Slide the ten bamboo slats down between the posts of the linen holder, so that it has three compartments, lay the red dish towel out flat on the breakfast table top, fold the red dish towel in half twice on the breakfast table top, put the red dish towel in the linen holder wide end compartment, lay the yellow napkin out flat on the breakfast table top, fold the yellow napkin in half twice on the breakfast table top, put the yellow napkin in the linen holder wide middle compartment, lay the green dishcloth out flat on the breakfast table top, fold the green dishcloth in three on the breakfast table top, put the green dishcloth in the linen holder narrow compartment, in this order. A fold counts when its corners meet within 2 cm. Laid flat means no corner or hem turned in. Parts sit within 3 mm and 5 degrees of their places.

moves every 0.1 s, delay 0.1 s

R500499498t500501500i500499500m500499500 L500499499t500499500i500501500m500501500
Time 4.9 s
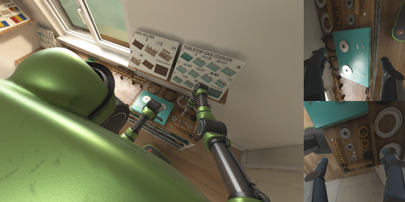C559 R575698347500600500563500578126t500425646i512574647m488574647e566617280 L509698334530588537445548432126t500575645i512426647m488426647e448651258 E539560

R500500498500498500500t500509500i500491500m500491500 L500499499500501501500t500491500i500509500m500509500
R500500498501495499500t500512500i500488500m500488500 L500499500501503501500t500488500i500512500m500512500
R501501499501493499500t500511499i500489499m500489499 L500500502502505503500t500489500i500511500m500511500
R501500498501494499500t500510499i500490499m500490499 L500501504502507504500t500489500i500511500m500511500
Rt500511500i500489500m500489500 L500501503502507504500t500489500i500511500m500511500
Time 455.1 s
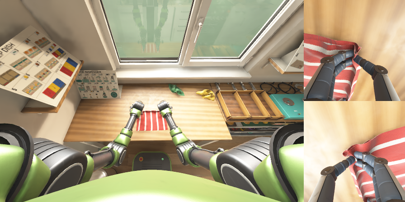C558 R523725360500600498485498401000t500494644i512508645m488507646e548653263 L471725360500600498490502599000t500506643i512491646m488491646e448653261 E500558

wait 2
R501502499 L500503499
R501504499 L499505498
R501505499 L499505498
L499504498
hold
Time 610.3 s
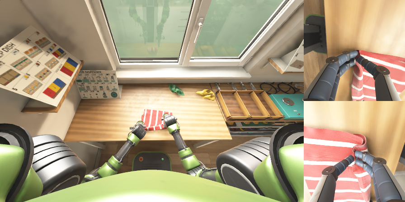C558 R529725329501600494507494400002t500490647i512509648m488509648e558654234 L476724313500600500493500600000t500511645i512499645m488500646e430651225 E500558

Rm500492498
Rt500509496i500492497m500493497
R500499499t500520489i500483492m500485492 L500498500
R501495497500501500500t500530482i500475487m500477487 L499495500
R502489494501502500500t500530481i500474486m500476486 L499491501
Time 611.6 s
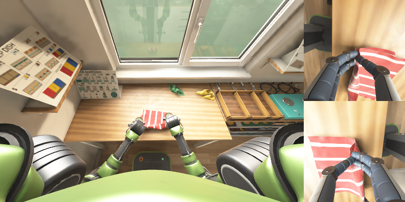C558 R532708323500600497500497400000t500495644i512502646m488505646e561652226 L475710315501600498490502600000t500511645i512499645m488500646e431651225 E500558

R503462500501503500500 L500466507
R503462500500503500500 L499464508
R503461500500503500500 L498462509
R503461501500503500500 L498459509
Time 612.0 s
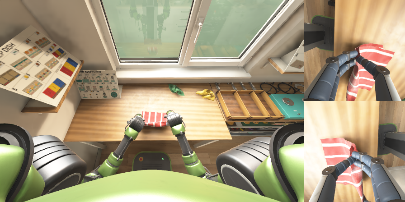C558 R532697323500600498497498400000t500495644i512502646m488505646e561652226 L475700318501600498490502599000t500511645i512499645m488500646e432652227 E500558

R503461502500503500500 L498456509
R504459504500503500500 L498454510
R503457505500503500500 L498452512
R502455507501503500500 L497451514
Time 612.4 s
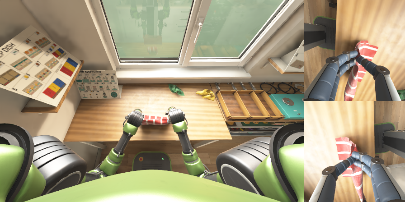C558 R533684324500600498494498400000t500495644i512502646m488505646e560653229 L474686321501600498490502599000t500511645i512499645m488500646e435653231 E500558

R501454509501503500500 L497449514
R501456510500503500500 L497451514
R502462509 L497457512
R502472506500502499500 L498468510
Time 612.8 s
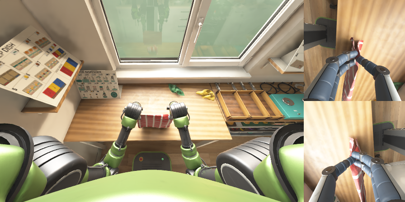C558 R534670327499600499490499400000t500495644i512502646m488505646e557654236 L473670325501600498490502599000t500511645i512499645m488500646e440654239 E500558

R501483503 L499480505
hold
hold
hold
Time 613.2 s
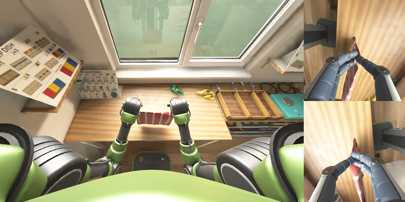C558 R534665328500600499489499401000t500495644i512502646m488505646e555654241 L473664327501600498490502599000t500511645i512499645m488500646e443654245 E500558

hold
L499500500
hold
hold
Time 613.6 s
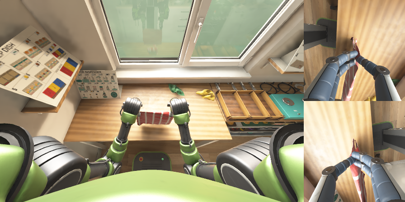C558 R534665328500600499489499401000t500495644i512502646m488505646e555654242 L473664327501600498490502599000t500511645i512500645m488500646e444654246 E500558

hold
hold
hold
hold
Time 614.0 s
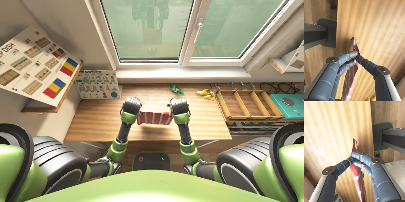C558 R534665328500600499489499401000t500495644i512502646m488505646e555654242 L473664328501600498490502599000t500511645i512500645m488500646e444654246 E500558

hold
hold
hold
hold
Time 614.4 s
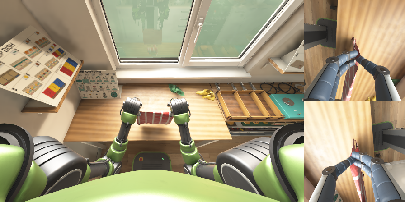C558 R534665328500600499489499401000t500495644i512502646m488505646e555654242 L473664328501600498490502599000t500511645i512500645m488500646e444654246 E500558

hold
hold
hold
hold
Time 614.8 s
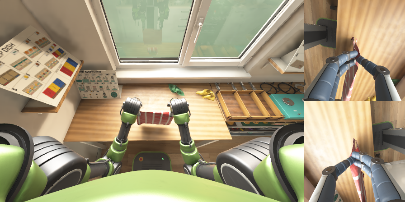C558 R534665328500600499489499401000t500495644i512502646m488505646e555654242 L473664328501600498490502599000t500511645i512500645m488500646e444654246 E500558

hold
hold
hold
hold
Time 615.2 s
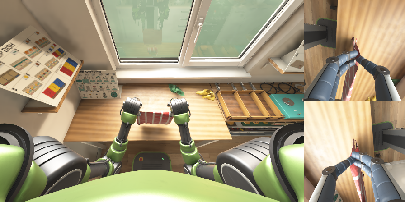C558 R534665328500600499489499401000t500495644i512502646m488505646e555654242 L473664328501600498490502599000t500511645i512500645m488500646e444654246 E500558

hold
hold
R500500495 L500501495
R500501490 L500502491
R499502484 L499504485
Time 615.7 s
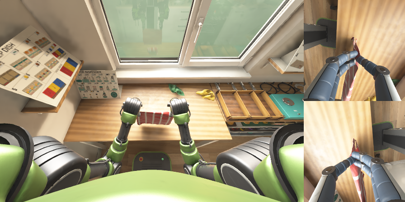C558 R534665328500600499489499401000t500495644i512502646m488505646e555654242 L473664327501600498490502599000t500511645i512500645m488500646e443654245 E500558

R499504479 L499506479
R499506474 L500507474
R499508469 L501508470
R500508466 L501509468
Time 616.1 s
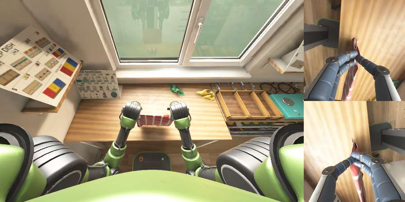C558 R534666322500600499489499401000t500495644i512502646m488505646e557654236 L473666321500600498490502599000t500511645i512499645m488500646e441654240 E500558

R501508464 L501509467
R501509464 L500509466
R500512465 L499509465
R500515466 L499512466
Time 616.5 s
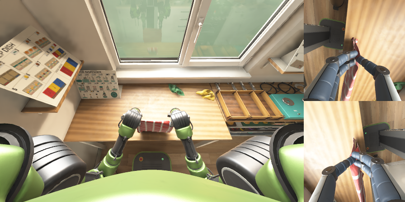C558 R534669311500600499489499401000t500495644i512502645m488505646e563652225 L473669311500600498490502599000t500511645i512499645m488500646e435653231 E500558

R500518466 L500516468
R501520468 L501519471
R500521470 L501522472
R500523472 L500523472
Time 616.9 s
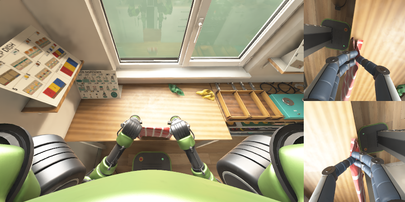C558 R534675301500600499489499401000t500495644i512502645m488505646e572647215 L474674301500600498490502599000t500511645i512499645m488500646e426650223 E500558

R500524474 L499524473
R500527478 L499527475
R500530482 L499529478
R500532486 L499532483
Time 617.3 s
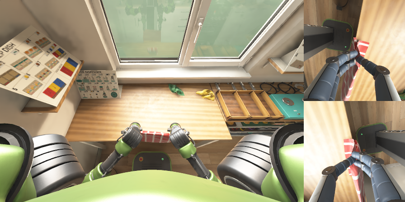C558 R534683293500600499489499401000t500495644i512502645m488505646e581642208 L474682293500600498490502599000t500511645i512499645m488500646e416646219 E500558

R501533488 L499534486
R500534490 L500534489
R500534491 L501534490
R500534495 L501535494
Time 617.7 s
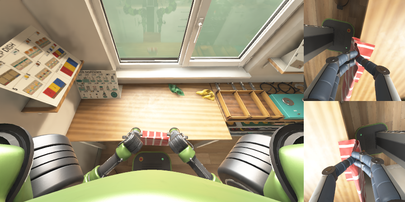C558 R534693289500600499489499401000t500495644i512502645m488505646e586639206 L473693289500600498490502599000t500511645i512499645m488500646e410644217 E500558

R501533499 L501536498
R501532507 L501535506
R501531514 L501532514
R500529520 L500529520
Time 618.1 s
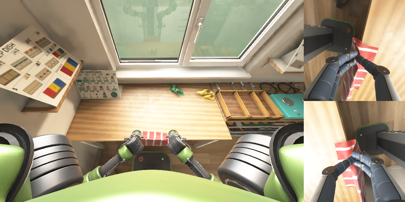C558 R534704290500600499489499401000t500495644i512502645m488505646e587639207 L474704289500600498490502599000t500511645i512499645m488500646e409643217 E500558

R501527523 L500526524
R501524526 L500523527
R502521529 L499519529
R501515532 L499514532
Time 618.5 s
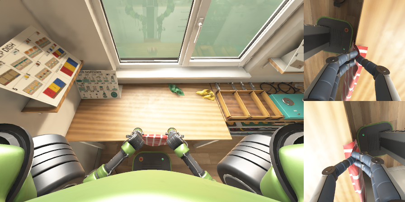C558 R534712297500600499489499401000t500495644i512502645m488505646e579643208 L474712296501600498490502599000t500511645i512499645m488500646e416646217 E500558

R501510534 L499510535
R500506534500500500500 L499506536
R500504534 L499504536
R501504535 L499502536
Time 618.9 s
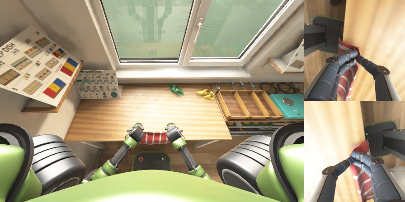C558 R534716307500600498489498401000t500495644i512502645m488505646e570647213 L474716307501600498490503599000t500511645i512499645m488500646e425649220 E500558

R501504535 L499501536
R501503536 L499502536
R500502536 L500502536
R500501536 L501503536
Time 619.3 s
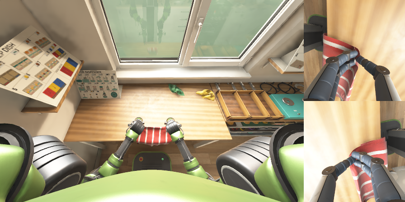C558 R534717317500600498489498401000t500495644i512502645m488505646e564650221 L474716317501600498490502599000t500511645i512499645m488500646e432652226 E500558

R500501536 L501504536
R500501536 L502504536
R501502536 L501504536
R501503535 L501503536
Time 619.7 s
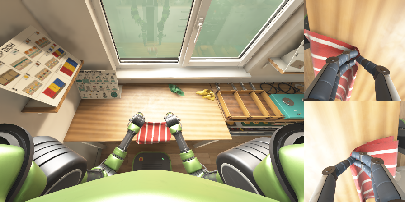C558 R534718330500600498489498401000t500495644i512502645m488505646e559653230 L474718330501600498490503599000t500511645i512499645m488500646e438654234 E500558

R500504535 L501504535
R500504534 L501505534
R500505534 L500506533
R501505533 L500506533
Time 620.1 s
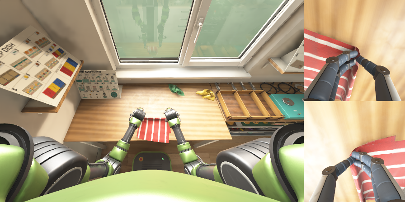C558 R534719341500600498489498401000t500495644i512502645m488505646e555654240 L474720341501600497490503599000t500511645i512499645m488500646e443654244 E500558

R500505534 L500505533
R500506535 L500505534
R500506535 L500505534
R500506535 L500505534
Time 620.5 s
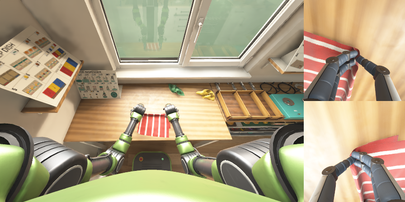C558 R534721352500600498489498401000t500495644i512502645m488505646e553654250 L474722351501600498490503599000t500511645i512499645m488500646e446654253 E500558

R499506534 L500505534
R498505531 L500504531
R499504527 L499504527
R500502521 L499503521
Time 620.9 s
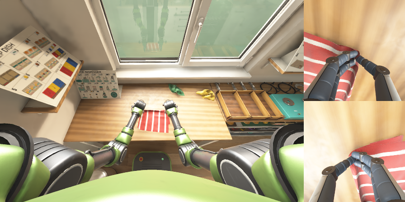C558 R534723362500600498489498401000t500495644i512502645m488505646e550653261 L474724362501600497490503599000t500511645i512499645m488500646e449652263 E500558

R501501515 L499502515
R501500509 L499501509
L499500504
hold
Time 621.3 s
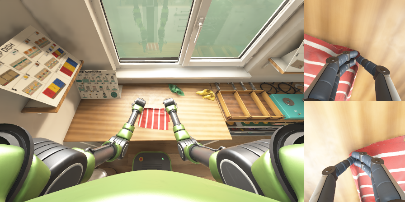C558 R534724367500600498489498401000t500495644i512502645m488505646e549652267 L474724367501600498490502599000t500511645i512499645m488500646e451651269 E500558

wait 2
R500497499 L500497500
R500491499e500491501 L500491499e501491501
R500481499e500482501 L500481499e500482501
R500473499e500474502 L500473499e500474501
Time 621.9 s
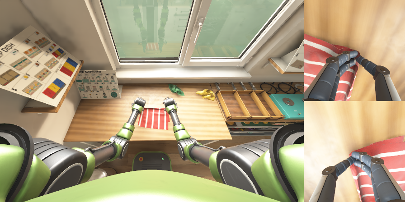C558 R534724368500600498489499401000t500495644i512502645m488505646e549652267 L474724367501600498490502599000t500511645i512499645m488500646e451651270 E500558

R500469499e500471502 L500469499e500471501
R500471499e500471502 L500471499e500471502
R500477499e500475503 L500477499e501475502
hold
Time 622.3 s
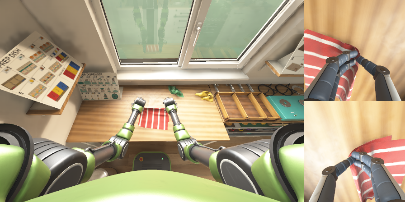C558 R534723368500600499489499401000t500495644i512502645m488505646e549652267 L474724367501600498490502599000t500511645i512499645m488500646e451651269 E500558

hold
hold
hold
hold
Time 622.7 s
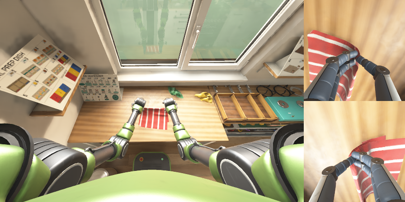C558 R534724368500600498489499401000t500495644i512502645m488505646e549652268 L474724367501600498490502599000t500511645i512499645m488500646e451651270 E500558

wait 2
R500494495 L500493495
R500487491 L499486491
R499476485 L500477484
R499468480 L501470479
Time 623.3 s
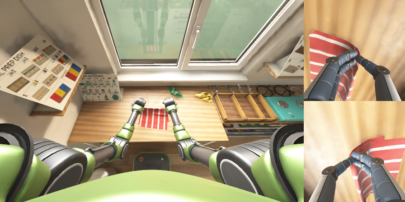C558 R534723367500600499489499401000t500495644i512502645m488505646e549652266 L474723366501600498490502599000t500511645i512499645m488500646e451651268 E500558

R500463476 L501465475
R500462474 L501461474
R501461473 L499460474
R501461471 L498462474
